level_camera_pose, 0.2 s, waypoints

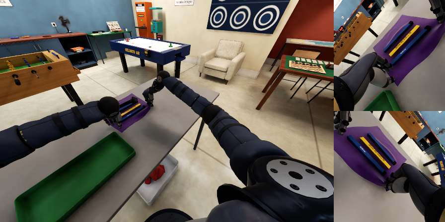R -112 456 585, 3 100 -1, -90 3 44, 0, tips 16 41 126, 22 51 126, 4 48 126, -13 47 121, -28 49 109. L -260 455 406, 1 100 -2, 59 -2 -81, 19, tips 14 -29 125, 23 -62 128, 4 -63 126, -13 -65 123, -29 -65 110. Base. Camera 487, 0 66 75, 100 0 0
R472614396503600499410503544000t500500500i500500500m500500500r500500500l500500500 L435614351501600498559498419019t500500500i500500500m500500500r500500500l500500500 B500500500

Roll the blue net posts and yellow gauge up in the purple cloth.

Rt501521492i498489496m501493497l500501500 L436614351500600499562500422041t501511500i499486498m500490499r501492499l501489499
